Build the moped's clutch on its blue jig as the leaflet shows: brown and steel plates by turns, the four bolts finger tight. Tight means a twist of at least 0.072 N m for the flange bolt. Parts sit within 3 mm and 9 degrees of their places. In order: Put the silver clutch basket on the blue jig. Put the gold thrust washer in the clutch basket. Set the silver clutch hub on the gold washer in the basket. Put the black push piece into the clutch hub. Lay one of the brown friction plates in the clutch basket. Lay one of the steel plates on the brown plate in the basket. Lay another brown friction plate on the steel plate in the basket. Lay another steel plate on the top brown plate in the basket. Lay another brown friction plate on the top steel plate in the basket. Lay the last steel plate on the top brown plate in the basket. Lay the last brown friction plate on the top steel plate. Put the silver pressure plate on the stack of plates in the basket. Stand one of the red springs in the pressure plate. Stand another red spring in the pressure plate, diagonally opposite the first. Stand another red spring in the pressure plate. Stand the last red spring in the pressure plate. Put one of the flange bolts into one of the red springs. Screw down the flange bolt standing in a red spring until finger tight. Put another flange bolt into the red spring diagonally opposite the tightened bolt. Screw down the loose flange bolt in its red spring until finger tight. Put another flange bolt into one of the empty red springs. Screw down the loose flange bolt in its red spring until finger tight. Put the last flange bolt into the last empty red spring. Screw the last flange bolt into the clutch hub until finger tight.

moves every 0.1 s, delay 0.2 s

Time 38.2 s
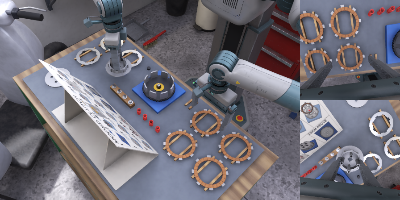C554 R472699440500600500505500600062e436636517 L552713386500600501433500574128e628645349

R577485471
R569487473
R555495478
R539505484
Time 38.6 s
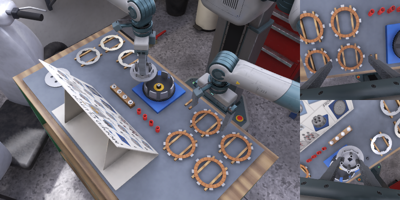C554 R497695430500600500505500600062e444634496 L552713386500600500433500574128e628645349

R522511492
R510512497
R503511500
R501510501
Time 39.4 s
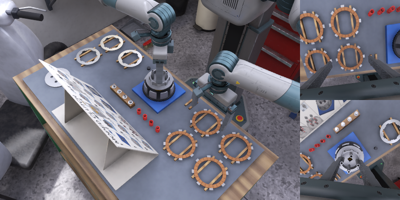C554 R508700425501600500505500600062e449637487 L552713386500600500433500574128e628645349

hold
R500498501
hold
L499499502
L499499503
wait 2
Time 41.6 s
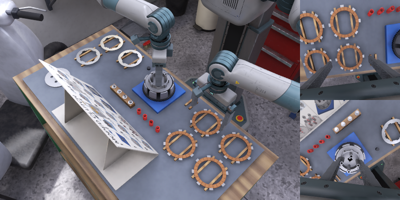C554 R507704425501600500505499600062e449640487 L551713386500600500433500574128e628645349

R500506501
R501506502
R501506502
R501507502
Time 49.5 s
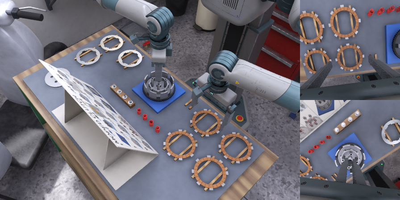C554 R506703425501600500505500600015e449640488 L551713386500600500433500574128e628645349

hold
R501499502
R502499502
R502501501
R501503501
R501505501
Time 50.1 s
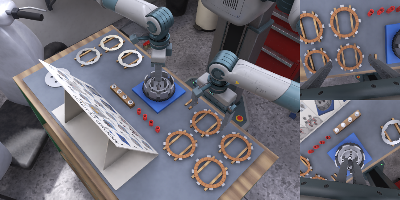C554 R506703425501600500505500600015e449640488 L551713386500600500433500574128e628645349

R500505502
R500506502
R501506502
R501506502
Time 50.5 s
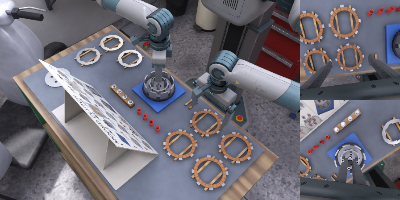C554 R507705425501600500505500600015e449641488 L551713386500600500433500574128e628645349

R501506501
R500506501
R500506501
R500506501
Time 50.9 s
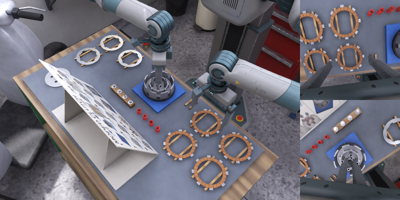C554 R507707425501600500505500600015e450643488 L551713386500600500433500574128e628645349

R500506501
R500506501
R501506501
R501505502
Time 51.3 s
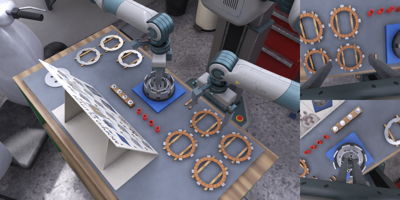C554 R507709425501600500506500600015e450644488 L551713386500600500433500574128e628645349

R500504502
R500503502
hold
R500502501
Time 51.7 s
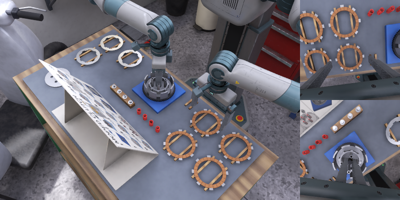C554 R507711425501600500505500600015e450645488 L551713386500600500433500574128e628645349

R500502501
R500503501
R500504501
hold
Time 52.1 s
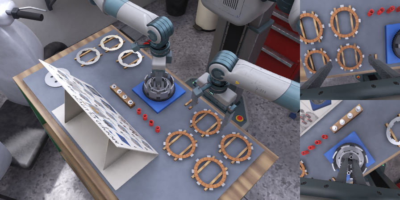C554 R507712425501600500506500600015e450646488 L551713386500600500433500574128e628645349

hold
hold
hold
R501499501499500500515
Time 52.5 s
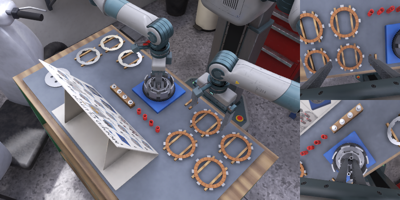C554 R507713425501600500505500600015e450647488 L551713386500600500433500574128e628645349

hold
R500494502 L500504501
R500485502500500500493 L501512501
R500470502 L501520501500501500500
R500456503 L502523501
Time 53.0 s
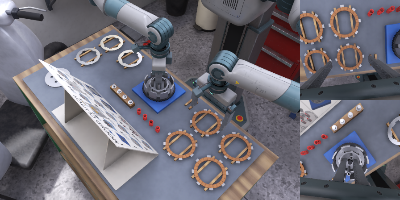C554 R507713425501600500505500600023e450646488 L551714386500600501433500574128e628646349

R494454514500505500500 L501522501
R482462531500514500500e482474528 L501520501
R470479548500522500500 L500514501
R462495559500528500504 L499508502
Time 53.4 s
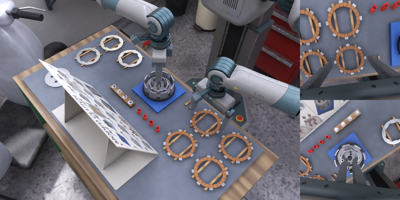C554 R506700426500600500508500600016e447638491 L552721386500600501434499575128e628649350

R459507564500530500524 L499503502499500500492
R458513566501531500500 L500500501
R458515565501531500500
R458515564501531500500
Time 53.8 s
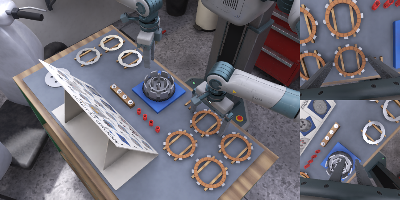C554 R492699447500600499541501591040e438637513 L552724386500600500434500575121e628651350

R462518559501528500500 L501494501
R468522552501524500500 L501483501
R477525539501518500500 L497469503
R486525525 L491455507
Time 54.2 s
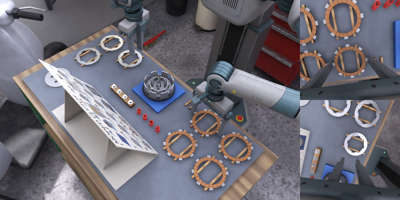C554 R480704464500600499566500575040e433641538 L552723386500600500434500575121e628650350

R493521512 L479451517
L464455531e442482498
L452464544e424487502
L445472552e413489508
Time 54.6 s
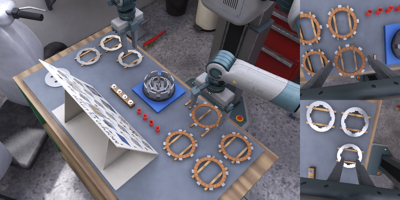C554 R476712472501600500574500567040e434645546 L548710389500600500433500575121e620644349

L442477555
L441479556
L441481555
L442484554
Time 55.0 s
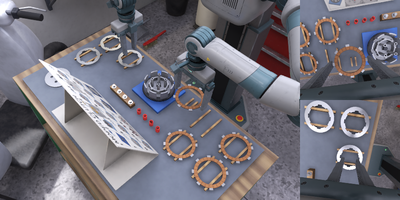C554 R475713472500600500574500567040e434646546 L530701405500600500434500575121e591641352

L448494547
L460510536
L475520523
R502499500 L488523511
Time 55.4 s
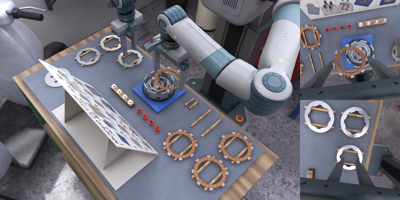C554 R475712472500600500574500567040e434646546 L511697421501600500434501575121e568640362

L497518504
L500513500
L501510500500499501500
L502510500
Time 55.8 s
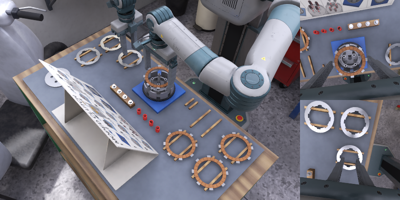C554 R475712472500600500574500567040e434646546 L507704425501600500434501575121e564644364

L502508500
hold
hold
hold
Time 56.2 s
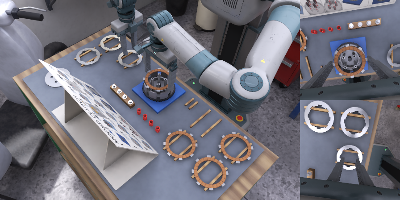C554 R475712472500600500574500567040e434646546 L507707425500600500433500574121e565646364

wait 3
R502499499 L502499498
hold
R503499499
R502499499e499497499
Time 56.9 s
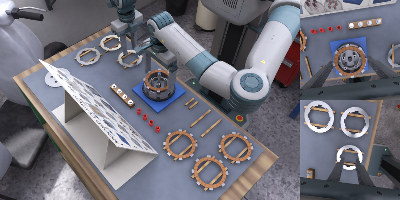C554 R475712472500600500574500567040e434646546 L507707425500600500433500574121e565647364

hold
hold
hold
hold
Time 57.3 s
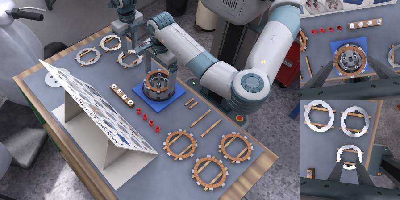C554 R476713472500600500574500567040e434645545 L507707424500600500433500574121e566646364

L502500501500501500500
L501500502
hold
L501501501
L501503500
L502505500
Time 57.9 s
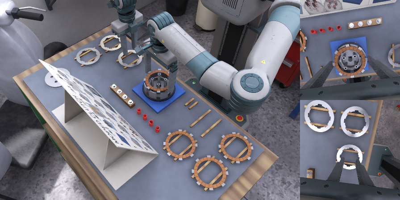C554 R476712472500600500574500567040e434645545 L507708425500600500434500575121e565647364

L502504500
L502503500
L501502500
L501502500
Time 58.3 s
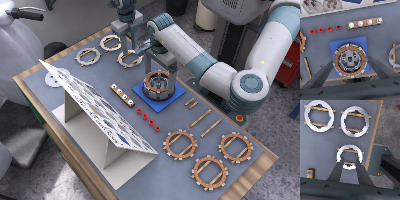C554 R476712472500600500574500567040e434645545 L507709425500600500434500575121e566648364

L501502500
L501502501
L501503501
L501503500
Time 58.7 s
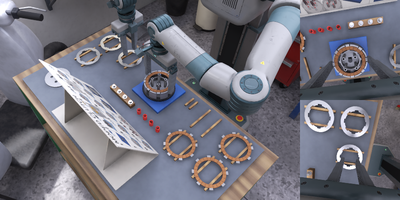C554 R476712472500600500574500567040e434645545 L507710425500600500434500575121e566648364

L501503500
L501503500
L501503500
L501502500
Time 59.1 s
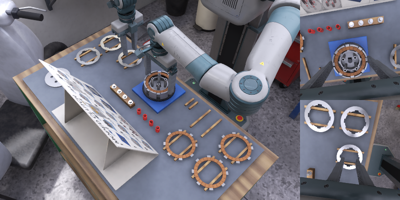C554 R476712472500600500574500567040e434645545 L507711425500600500434500575121e566649364

L501502500
hold
L502502500
L502502500
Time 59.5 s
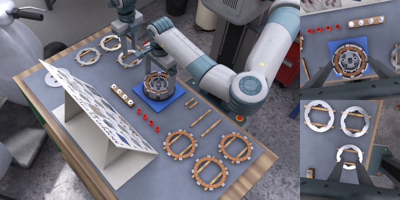C554 R476712472500600500574500567040e434645545 L507712425500600500434500575121e566650364

L502504500
L501505500
L501506500
L501507500
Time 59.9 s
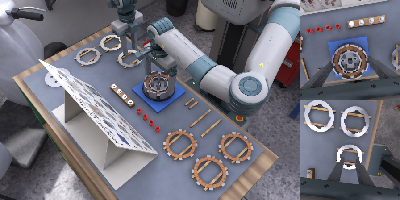C554 R476712472500600500574500567040e434645545 L507714425500600500434500575121e566651364

L502507501
L502506501
hold
hold
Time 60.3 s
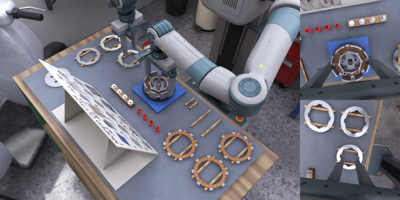C554 R476712472500600500574500567040e434645545 L507716425500600500434500575121e566652365

hold
L501500500500500500507
hold
hold
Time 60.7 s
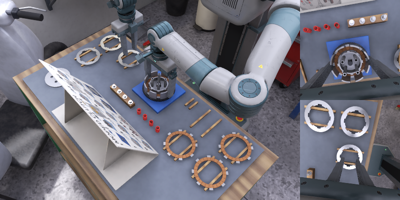C554 R476712472500600500574500567040e434645545 L507717425500600500434500575121e566652365

hold
R501502500 L501494500e500493498
R500509501 L502483500
R500517501 L502468499
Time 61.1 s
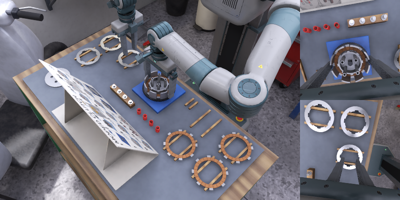C554 R476713472500600500574500567040e434645545 L507717425500600500434500575128e566652365

R500522501 L503452498
R500523501 L505445489
R500521501 L511452469
R501516500 L517468448
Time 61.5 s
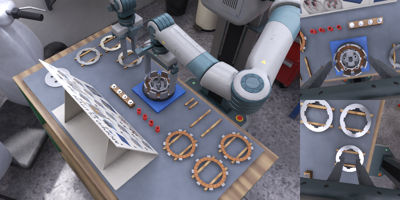C554 R475719472501600500574500567040e434648546 L507704424500600500434500575128e566644363

L522489431
R502504499500501501516 L525505423
L527514420
L528517419500500500500
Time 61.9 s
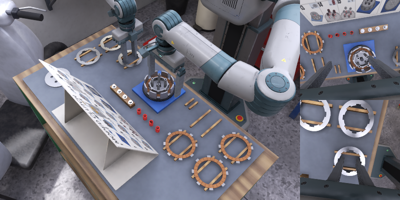C554 R475723472500600500574500567052e435651546 L513698405500600500434500575128e581640355

R501500500499500500500 L528518419e560504485
R501496500 L526518421e553502489
R501487500 L523520429
R503476497 L519522443
